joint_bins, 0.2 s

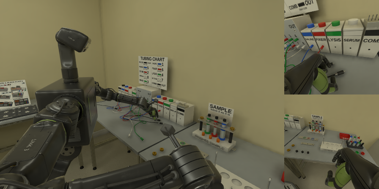R joints 73 90 -71 102 118 -55 -3, 426 -373 1068, -11 42 -90, 97 26 0, 17, tips 17 24 107, 17 69 107, 6 43 74, -10 40 66, -21 39 60. L joints 28 63 -43 103 21 -69 115, 522 415 890, 40 -18 -90, -42 -91 0, 17, tips 17 -24 106, 17 -69 108, 6 -44 74, -10 -40 66, -22 -39 59. Torso joints 471. Base. Camera 236 -713 1445, 14 95 -28, 99 -15 -1

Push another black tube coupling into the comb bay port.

128 128 128 128 128 128 128 45 128 128 128 128 128 128 128 128 128 128 128 128 128 128 128 128 127 128 127 128 128 128 45 128 128 128 128 128 128 128 128 128 128 128 128 128 128 128 128 128 128 128
